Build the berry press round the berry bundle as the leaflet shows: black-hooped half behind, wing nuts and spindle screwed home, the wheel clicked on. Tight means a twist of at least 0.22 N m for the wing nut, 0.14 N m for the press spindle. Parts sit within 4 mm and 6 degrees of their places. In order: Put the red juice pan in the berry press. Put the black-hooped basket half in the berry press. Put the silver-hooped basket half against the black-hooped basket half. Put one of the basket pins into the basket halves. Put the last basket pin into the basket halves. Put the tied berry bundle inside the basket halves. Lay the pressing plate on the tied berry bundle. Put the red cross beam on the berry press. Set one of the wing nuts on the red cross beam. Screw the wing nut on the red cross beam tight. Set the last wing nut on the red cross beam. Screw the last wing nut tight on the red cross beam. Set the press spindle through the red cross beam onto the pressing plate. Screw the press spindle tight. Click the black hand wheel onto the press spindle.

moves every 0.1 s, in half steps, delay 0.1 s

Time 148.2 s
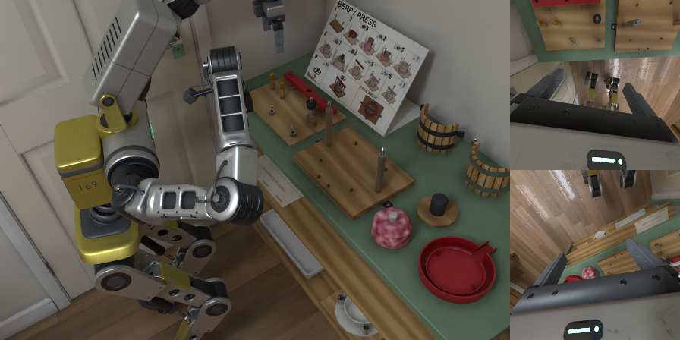C546 R469709477500600500473500596110e473687413 L492705574500600500527500404110e430681596

hold
B500500498
B500500492
B500500484
B500500476
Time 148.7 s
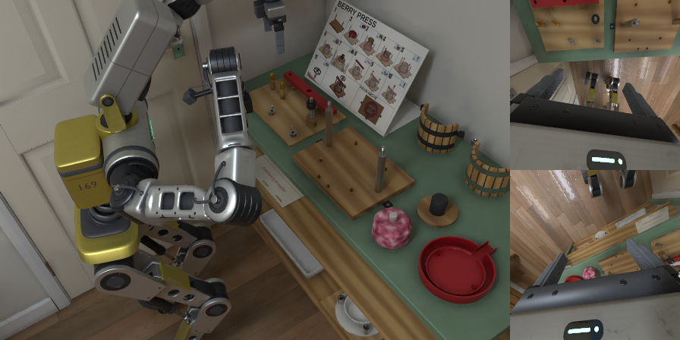C546 R469709475500600500475500597110e471687411 L494705571500600500525500403110e432681594

B500500469
R500500498 L502500498 B500500461
B500500454
B500500447
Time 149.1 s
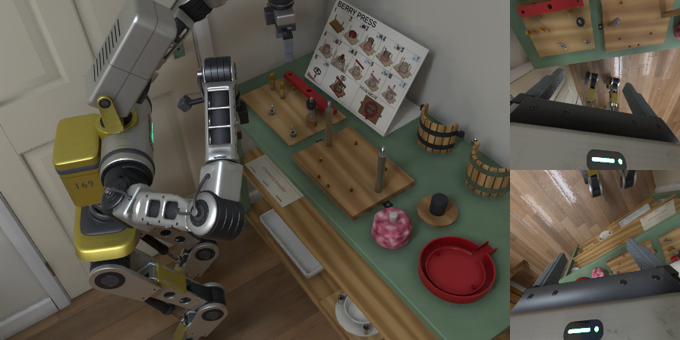C546 R466709465500600500486500599110e460688402 L502705558500600500514500401110e443680588

B500500442
B500500436
B500500431
L500500498 B500500427
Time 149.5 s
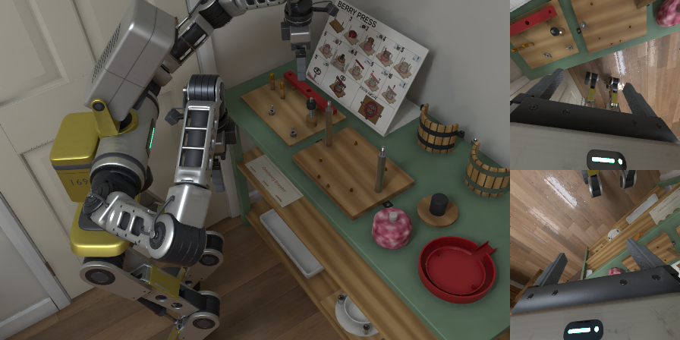C546 R459709451500600500505500600110e441688389 L512705535500600500495500400110e460680576

B500500423
B500500420
B500500418
B500500417
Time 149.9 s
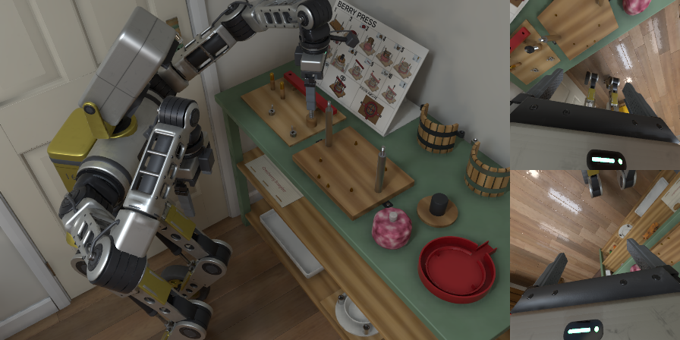C546 R446709435500600500529500596110e415688379 L517705504500600500471500404110e477680556

B500500416
B500500416
B500500417
B500500419
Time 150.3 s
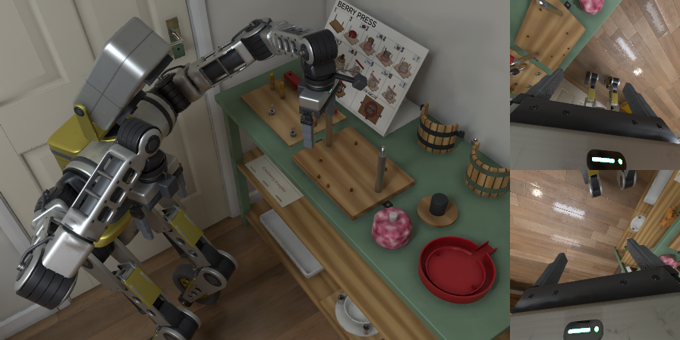C546 R429709421500600500552500586110e385688375 L515705471500600500448500414110e489680531

B500500422
B500500425
B500500428
B500500433
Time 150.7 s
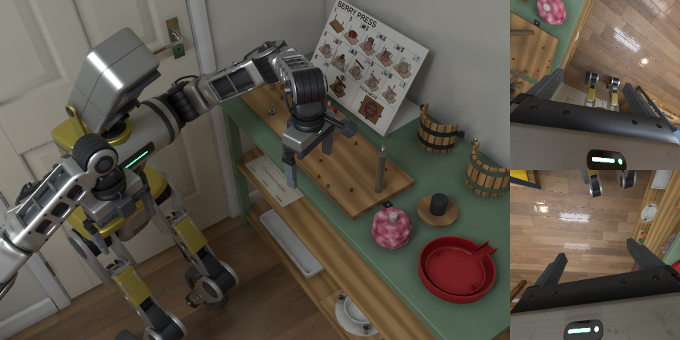C546 R411709413500600500570500572110e358688379 L506705442500600500430500428110e494680506

B500500438
B500500444
B500500450
B500500457
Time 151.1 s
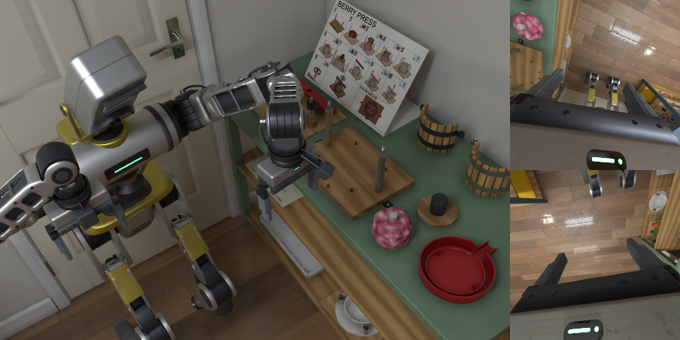C546 R397709410500600500581500559110e338688385 L495705422500600500419500441110e495680487

L502500502 B500500464
B500500471
B500500479
B500500487
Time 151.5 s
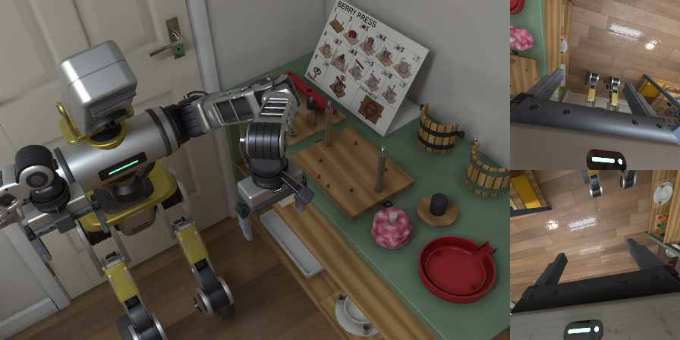C546 R389709409500600500586500551110e328688390 L489705412500600500414500449110e494681478

R502500500 L500500502
B503500504
B508500513
B513500523
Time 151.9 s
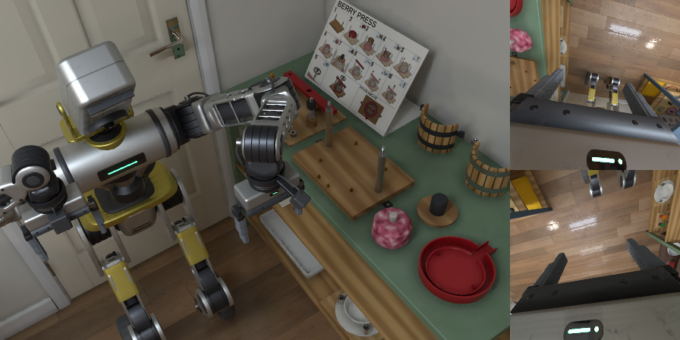C546 R390709408500600500586500552110e330688388 L490705412500600500414500448110e495681477

L504502499 B519501532
R502500502 L502500502 B524501541
B529501549
B533501556
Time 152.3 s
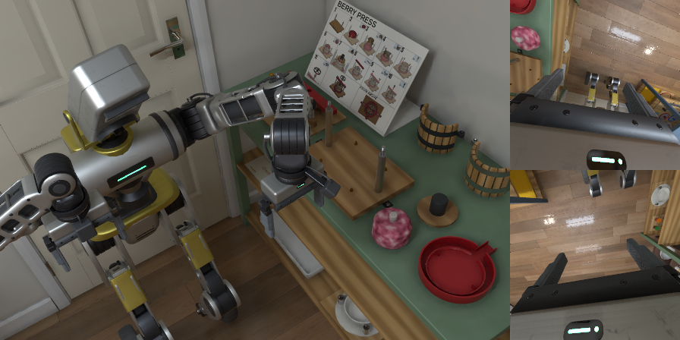C546 R406709401500600500579500561110e349687374 L505705417500600500421500439110e502681483

B537502563
R502500500 B540503569
L502502502 B543503573
B545503577
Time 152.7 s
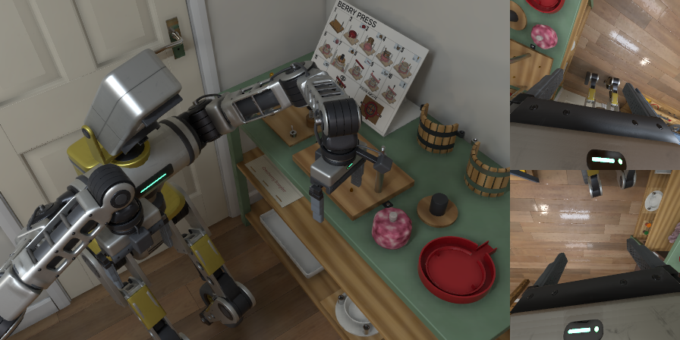C546 R435709394500600500565500576110e384687355 L528705429500600500435500424110e512681492

B547503580
L500500502 B548504582
B548504582
B547504581
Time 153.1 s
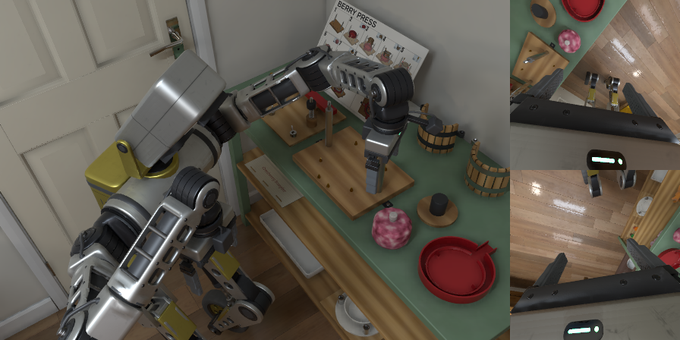C546 R470709392500600500545500590110e430687343 L552705449500600500455500410110e521681507

B546503579
B544503576
B542503572
B539503567
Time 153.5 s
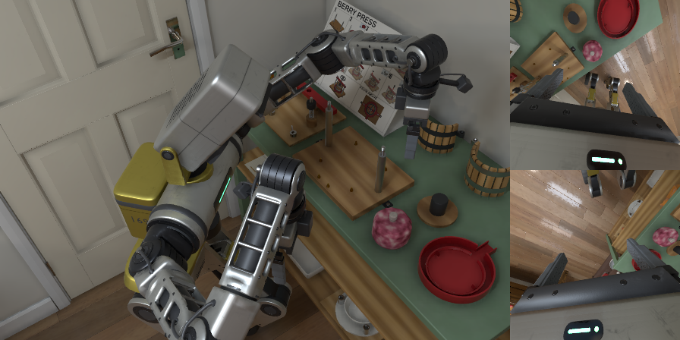C546 R503709399500600500523500597110e475687342 L570705473500600500477500403110e526681522

B536502561
L500498498 B532501554
B527501547
B522501539
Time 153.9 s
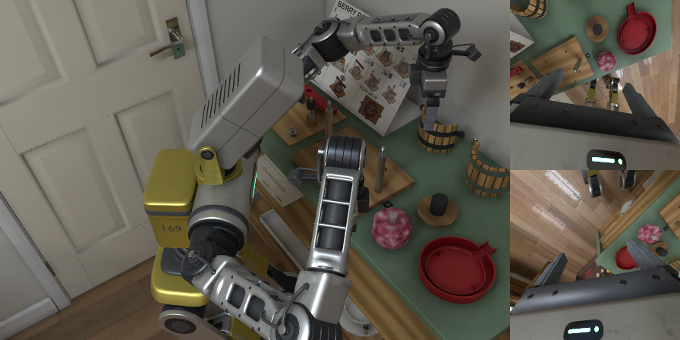C546 R526709408500600500506500600110e508687347 L579705492500600500494500400110e528681534

B517501529
B512500520
L500500498 B506500511
R497500497 L500500498
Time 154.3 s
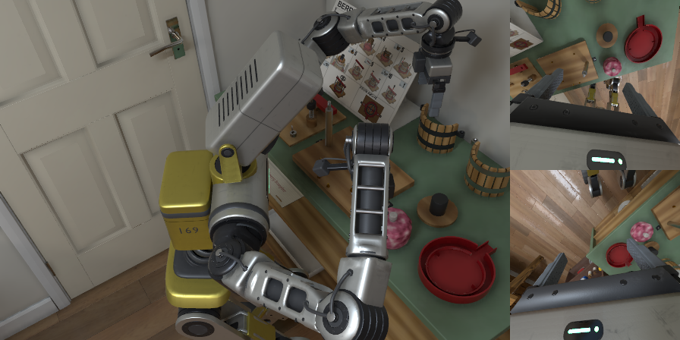C546 R534709413500600500500500600110e520687351 L582705501500600500500500400110e528681538

L500500498
hold
hold
hold
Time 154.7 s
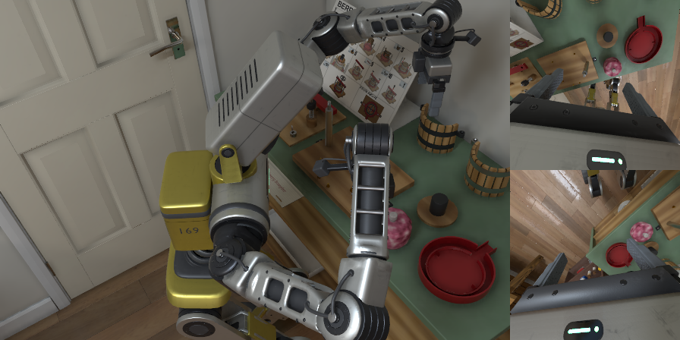C546 R534709413500600500500500600110e520688351 L582705500500600500500500400110e528681538

hold
L499510488500504500460e498496498
L500526473500508500460e499496496
L499544453500516500460e508506492
L500562436500522500460e517516486
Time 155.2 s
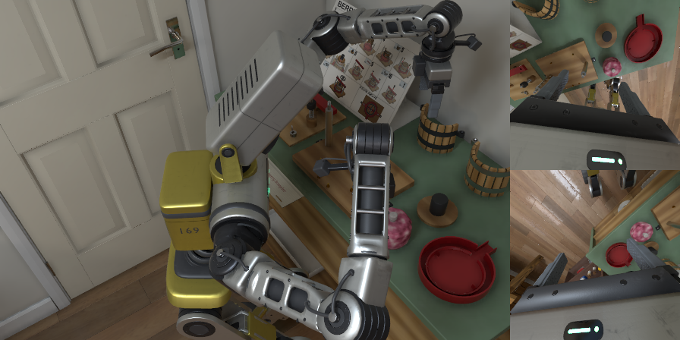C546 R534709413500600500500500600110e520687351 L582709496500600500496500400070e529681537

L500572426500526500460
L499576422500526500474
L499574422500526500500
L499576424500526500500
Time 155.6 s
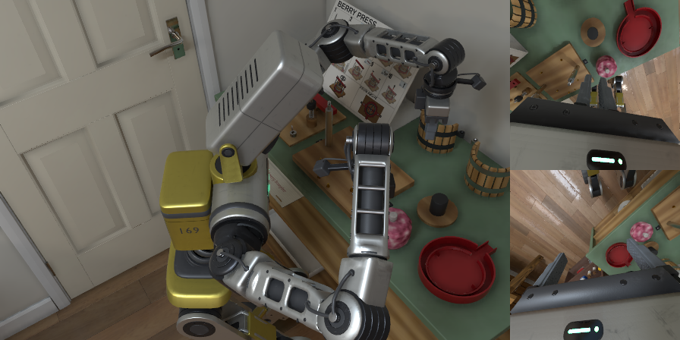C546 R534709413500600500500500600110e520687351 L581725481500600501477501403012e534686531

L499576422498528500500
L499576422498528500500
L499576424500526500500
L500578426500526498500
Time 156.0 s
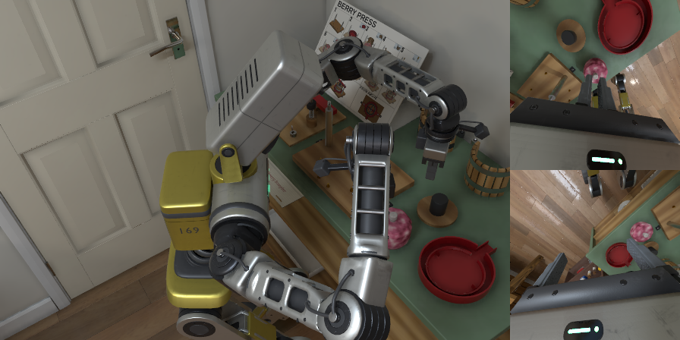C546 R534709413500600500500500600110e520687351 L581741464499600500458500409012e540694521

L499578424500526498500
L499576424500526500500
L499576424500526500500
L499576424498526500500
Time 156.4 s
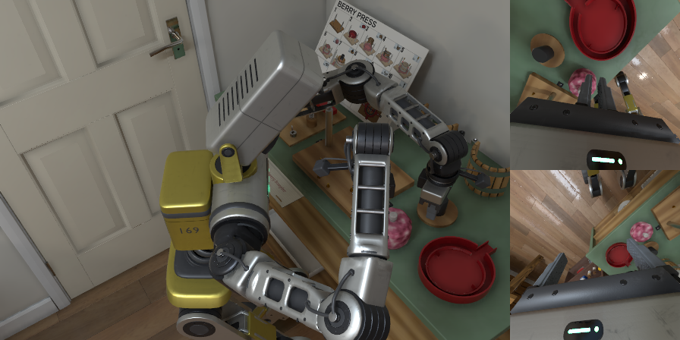C546 R534709413500600500500500600110e520687351 L581758448500600501441500419012e544703507

L499576424498526500500
L500574426500526498500
L500568438500522498500
L500560455500516498500
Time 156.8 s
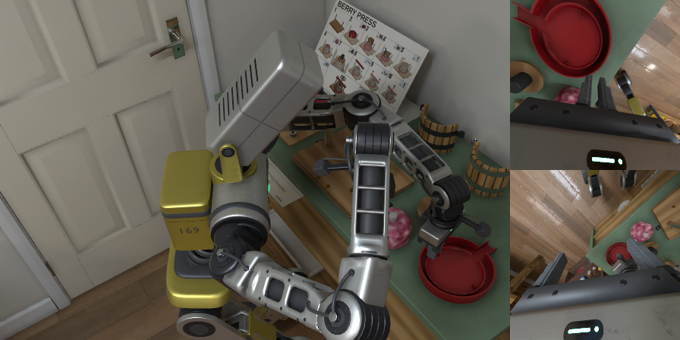C546 R534709413500600500500500600110e520687351 L580774431500600500426500432012e543713491

L500546475
L500528490
L499514496500502500500
hold
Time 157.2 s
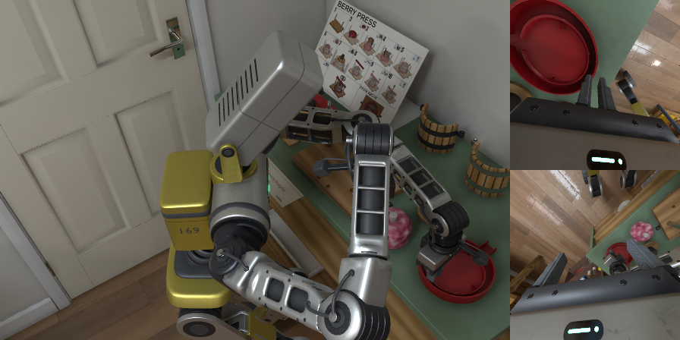C546 R534709413500600500500500600110e520687351 L580783427500600500423500436012e542718487

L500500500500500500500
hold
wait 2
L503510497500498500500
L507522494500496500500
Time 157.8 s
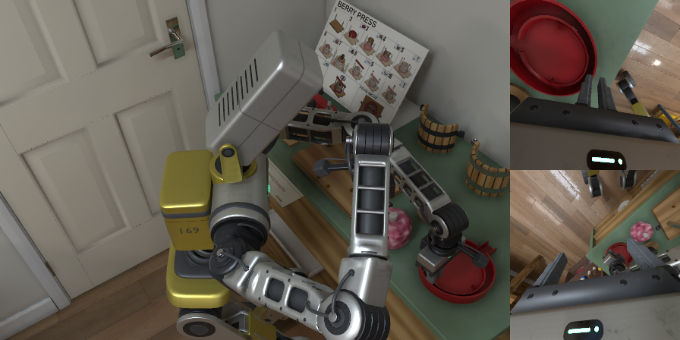C546 R534709413500600500500500600110e520687351 L581784426500600500423500436012e542718486

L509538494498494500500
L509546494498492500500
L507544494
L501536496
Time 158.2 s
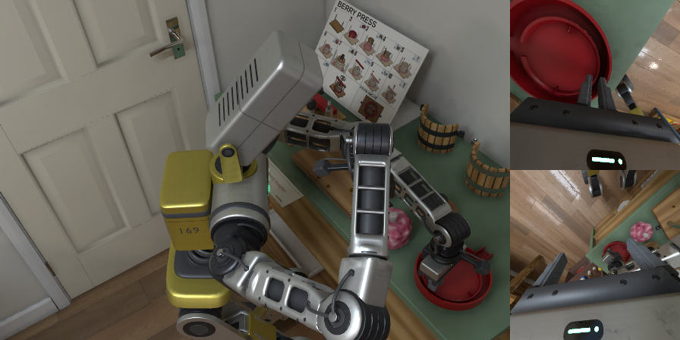C546 R534709413500600500500500600110e520687351 L582792425499600499426499433012e540724482

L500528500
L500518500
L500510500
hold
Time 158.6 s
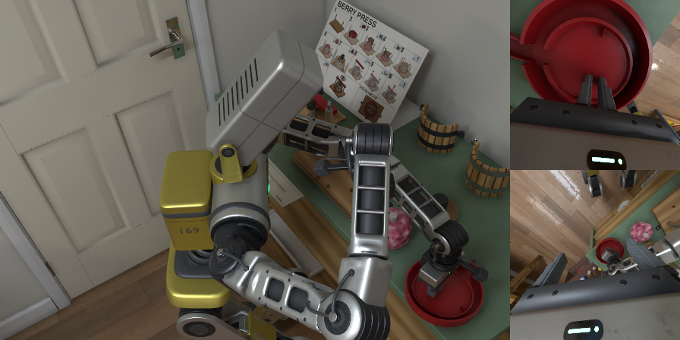C546 R534709413500600500500500600110e520687351 L582797425500600499426499433012e539727481

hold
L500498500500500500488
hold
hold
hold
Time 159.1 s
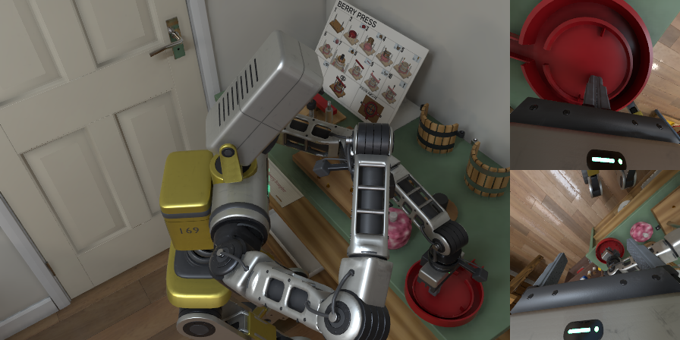C546 R534709413500600500500500600110e520687351 L582797425500600499426499433000e539727481

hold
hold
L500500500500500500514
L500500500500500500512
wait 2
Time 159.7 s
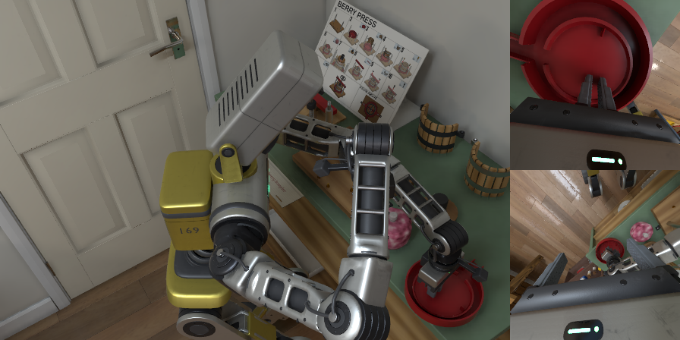C546 R534709413500600500500500600110e520687351 L582797425500600499426499433012e539726481

L500492500
L500478500
L500460498
L500444498
L500444500
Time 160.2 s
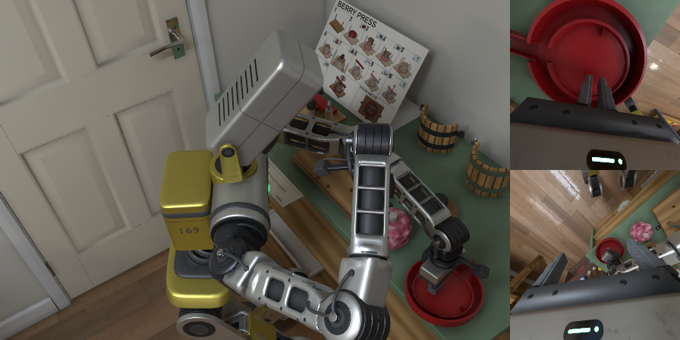C546 R534709413500600500500500600110e520687351 L582791425500600499426499433012e540722483

L500462502
L500480500
hold
L500496500
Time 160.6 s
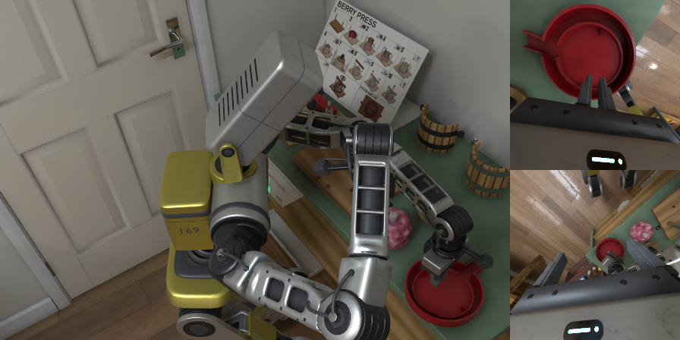C546 R534709413500600500500500600110e520687351 L582783425500600500426499433012e541719483

hold
L500500500
hold
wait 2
L498500500500494500500
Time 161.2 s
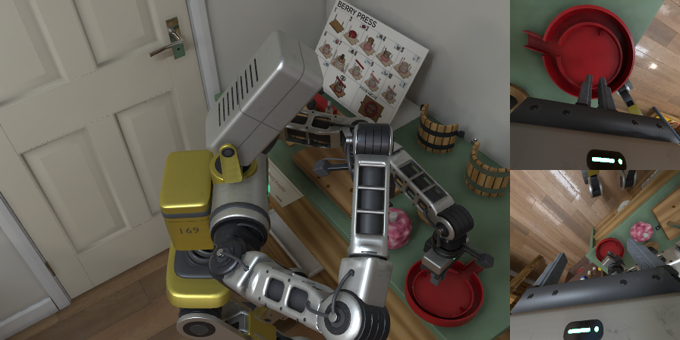C546 R534709413500600500500500600110e520687351 L582783425500600499426499433012e541719484

L498500498500488500500
L496500499500478500500
L493500497500470500500
L493500497500464500500
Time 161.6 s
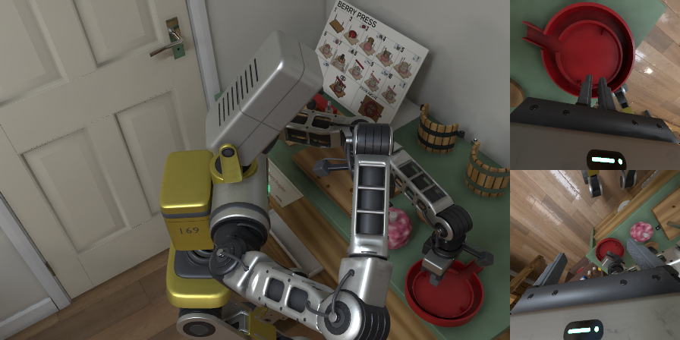C546 R534709413500600500500500600110e520687351 L581783425500600499437499422012e541718484

L492500500500462500500
L492500500500462500500
L492500500500462500500
L491500498500462500500
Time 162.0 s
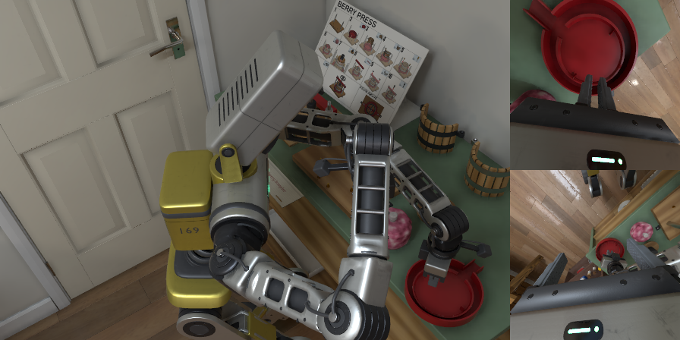C546 R534709413500600500500500600110e520687351 L579783424500600499462499408012e541718485

L491500498500464500500
L491500498500464500500
L491500498500462500500
L491500498500462500500
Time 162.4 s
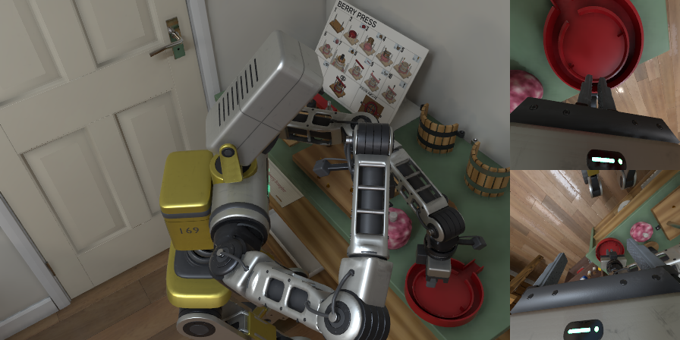C546 R534709413500600500500500600110e520687351 L578783424500600499489499401012e542717486

L491500498500464502500
L492500500500464502500
L491500498500462500500
L493500497500462500500
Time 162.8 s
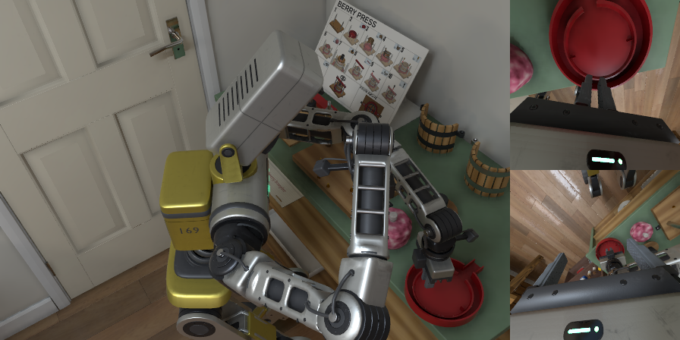C546 R534709413500600500500500600110e520687351 L576783424500600500517500401012e542717486

L493500497500462500500
L491500498500462500500e500490500
L491500498500464500500
L492500500500464500500
